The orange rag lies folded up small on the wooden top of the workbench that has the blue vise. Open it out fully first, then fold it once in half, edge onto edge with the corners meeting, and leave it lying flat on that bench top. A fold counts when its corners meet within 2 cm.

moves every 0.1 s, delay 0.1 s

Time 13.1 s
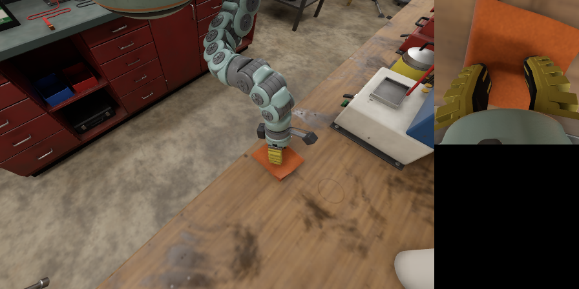C558 R553621320528595486458499409040e510573357

R500486494500492502500
R500492492500488504500
R500495492500484505500
R500496490499482505500
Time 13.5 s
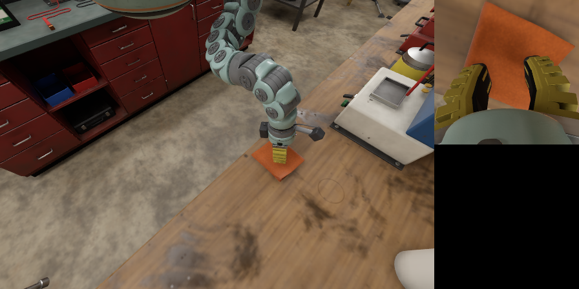C558 R553616317527596490471498404040e511571354

R500496489498482505500
R500498490498482506500
R500498490498481506500
R500497489499481506500
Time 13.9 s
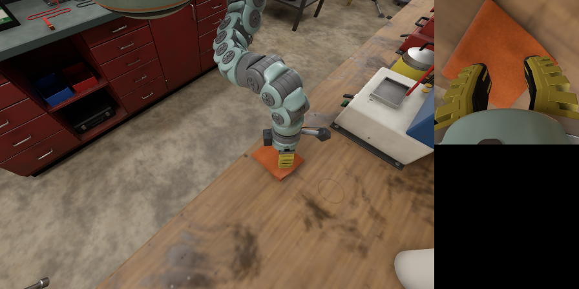C558 R553614313521597494497494400040e517568349

R499498489499482506500
R500497489498482506500
R500497490498482506500
R500497490499481506500
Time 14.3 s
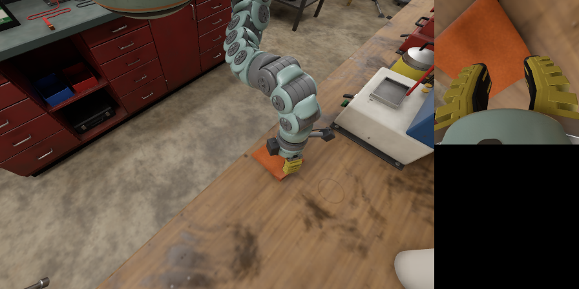C558 R553613308515599497524493403040e524565345

R500498490499482506500
R500497489498482505500
R499498490498482506500
R500497489498481506500
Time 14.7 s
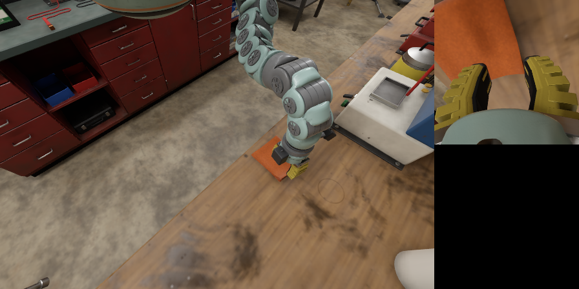C558 R553612304507600498549495413040e531563343

R500498490499482506500
R499498493499487504500
hold
R499501500
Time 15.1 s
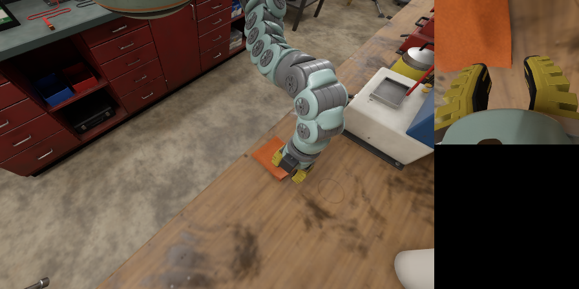C558 R553611301501600497567497426040e538560341

hold
hold
R500504499500501500500
R499511498499502500500
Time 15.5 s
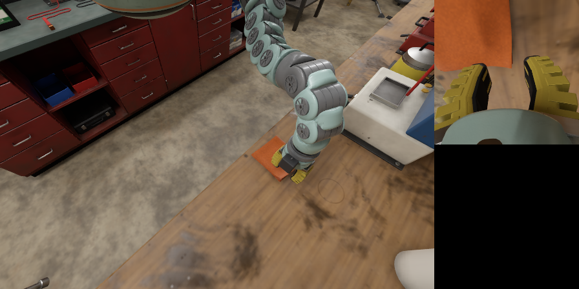C558 R553612301501600497567497426040e538560341

R499516498499502499500
R499518497498502499500
R499517497498503499500
R499515497
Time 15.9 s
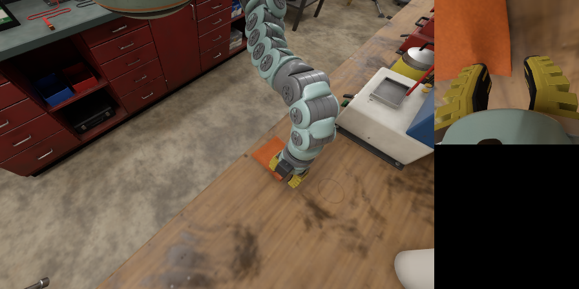C558 R553618300502600496565496424040e539562341

R499509498499502500500
R500503499
R501500500499500500500
R500500500499499500460
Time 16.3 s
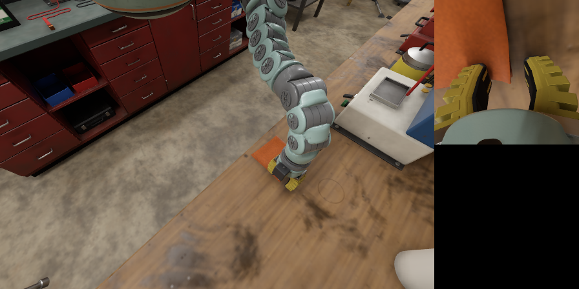C558 R552622299502600495563495422040e540564341

hold
hold
R500501500
hold
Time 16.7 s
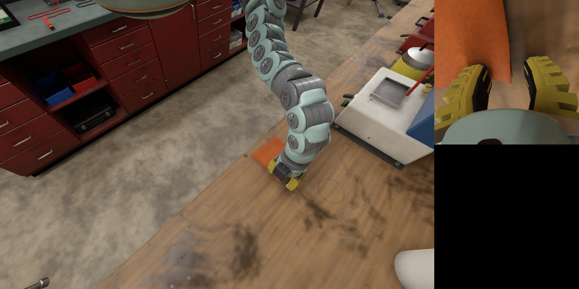C558 R552622299502600494564494423037e539564341

hold
hold
hold
hold
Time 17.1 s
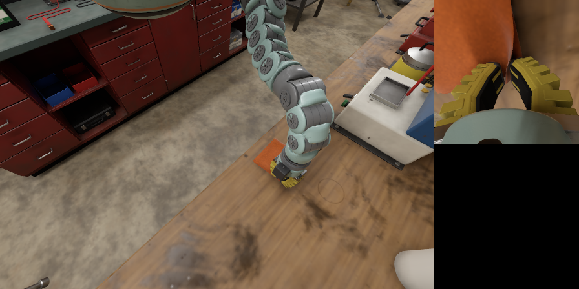C558 R552622299502600494564494423005e539564341

hold
R500500500500501500500
R499496503501504500500
R498491507503509500500
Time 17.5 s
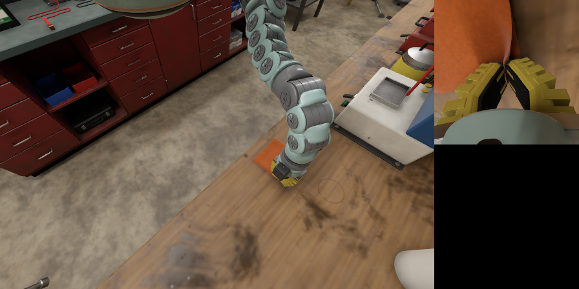C558 R552622299502600494563494422000e539564341

R496489510504511501500
R496490510505512501500
R497493507503508501500
hold
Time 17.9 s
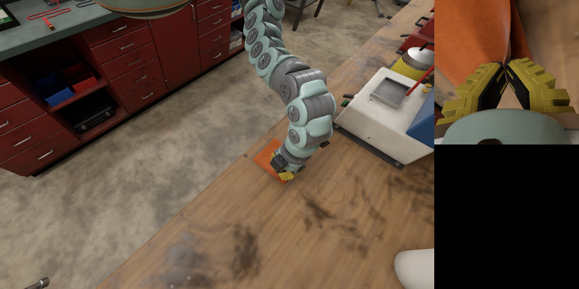C558 R551617303500600499550499413000e538563342

R501499501501501500500
hold
hold
hold
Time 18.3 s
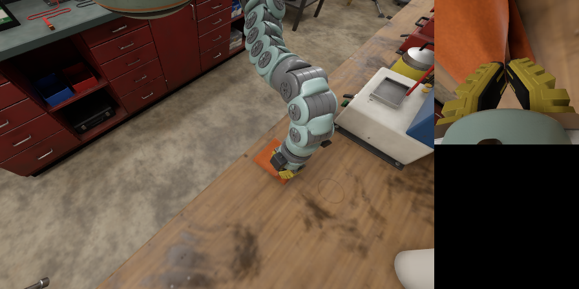C558 R551617303500600500548500413000e538562342

hold
hold
hold
hold
hold
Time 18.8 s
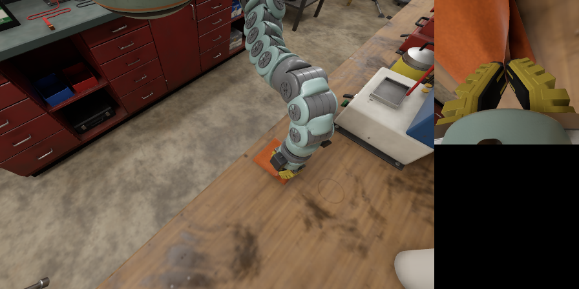C558 R551617303500600500549500413000e538562342

hold
hold
hold
hold
hold
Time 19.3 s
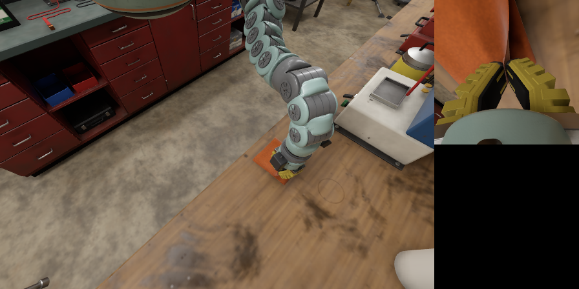C558 R551617303500600500549500413000e538562342

hold
hold
hold
hold
hold
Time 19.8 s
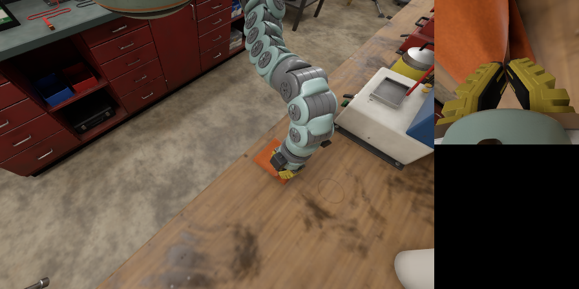C558 R551617303500600500549500413000e538562342

hold
hold
hold
hold
hold
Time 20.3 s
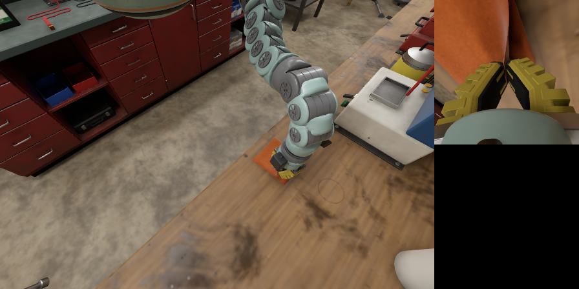C558 R551617303500600500549500413000e538562342

hold
hold
hold
hold
hold
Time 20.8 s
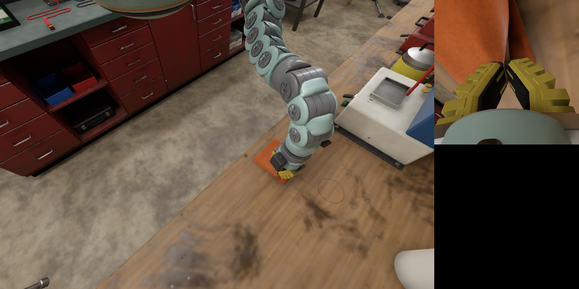C558 R551617303500600500549500413000e538562342

hold
hold
hold
hold
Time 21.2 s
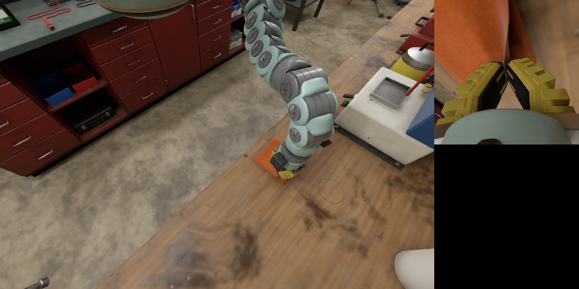C558 R551617303500600500549500413000e538562342

hold
hold
hold
hold
hold
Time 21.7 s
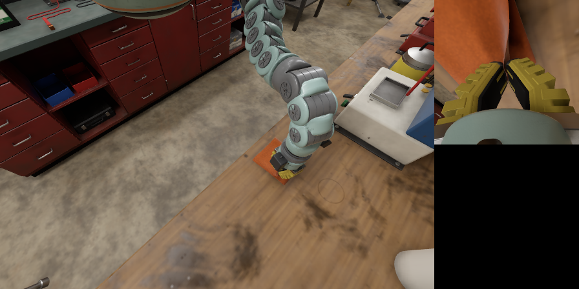C558 R551617303500600500549500413000e538562342

hold
hold
hold
hold
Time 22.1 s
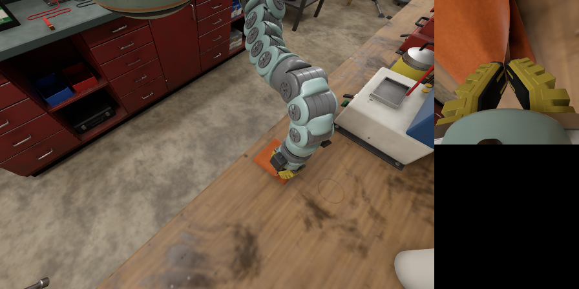C558 R551617303500600500549500413000e538562342

hold
hold
hold
hold
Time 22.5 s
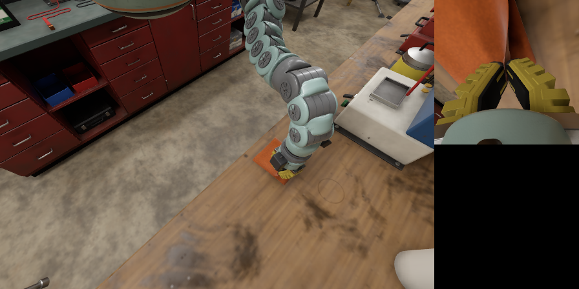C558 R551617303500600500549500413000e538562342

hold
hold
hold
hold
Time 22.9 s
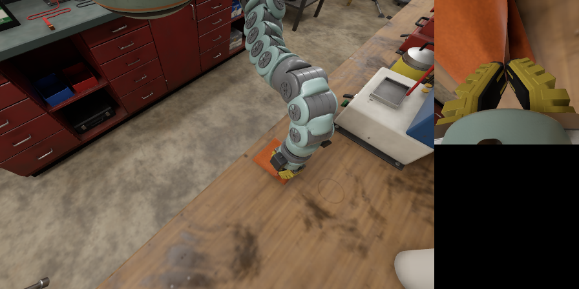C558 R551617303500600500549500413000e538562342

hold
hold
hold
hold
hold
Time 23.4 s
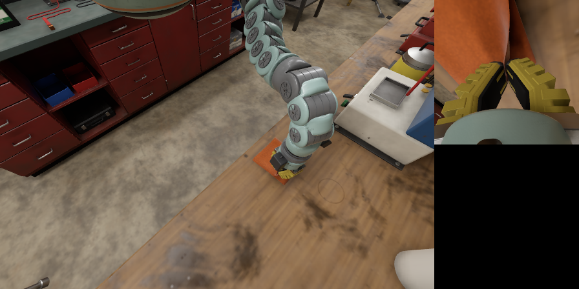C558 R551617303500600500549500413000e538562342

hold
hold
hold
hold
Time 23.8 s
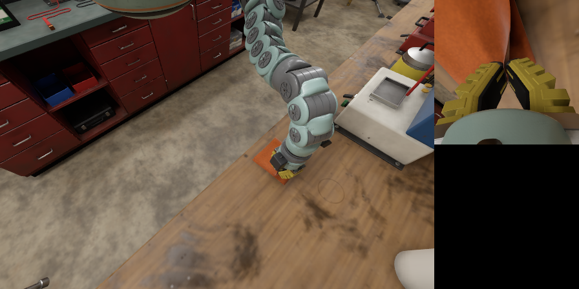C558 R551617303500600500549500413001e538562342

hold
hold
hold
hold
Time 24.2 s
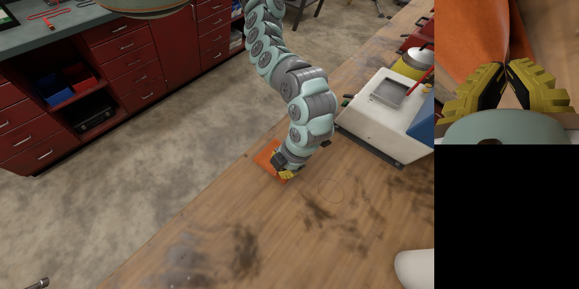C558 R551617303500600500549500413000e538562342

hold
hold
hold
hold
hold
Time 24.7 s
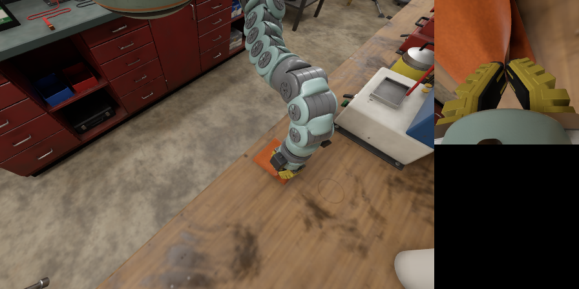C558 R551617303500600500549500413001e538562342

hold
hold
hold
hold
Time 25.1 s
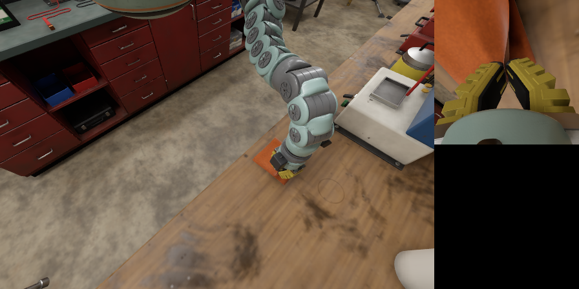C558 R551617303500600500549500413001e538562342

hold
hold
hold
hold
